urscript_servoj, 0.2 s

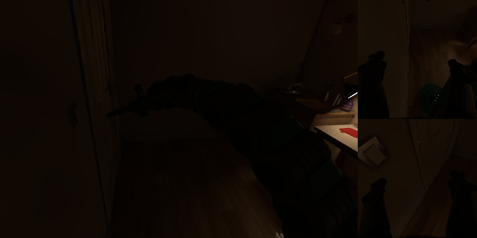R joints 33 9 -9 17 53 12 55, 835 -421 1202, 84 -3 -54, -13 -98 -14, 126, tips 0 -75 145, 12 74 147, -12 74 147. L joints 48 -9 26 30 13 26 16, 329 209 1271, 56 -66 -50, -75 -66 2, 126, tips 0 75 145, 12 -74 147, -12 -74 147. Camera 265 62 1550, 47 -76 -45, -83 -56 7
servoj([0.5723, 0.1561, -0.1546, 0.2987, 0.9212, 0.2033, 0.9514]) # right
rq_move(0) # right
set_thumb([0.000, -0.075, 0.145]) # right
set_index([0.012, 0.074, 0.147]) # right
set_middle([-0.012, 0.074, 0.147]) # right
servoj([0.8307, -0.1612, 0.4523, 0.5261, 0.2298, 0.4608, 0.2819]) # left
rq_move(0) # left
set_thumb([0.000, 0.075, 0.145]) # left
set_index([0.012, -0.074, 0.147]) # left
set_middle([-0.012, -0.074, 0.147]) # left

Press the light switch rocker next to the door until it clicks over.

servoj([0.5665, 0.1426, -0.1451, 0.3135, 0.9159, 0.2052, 0.9292]) # right
servoj([0.8328, -0.1614, 0.4531, 0.5264, 0.2292, 0.4605, 0.2819]) # left
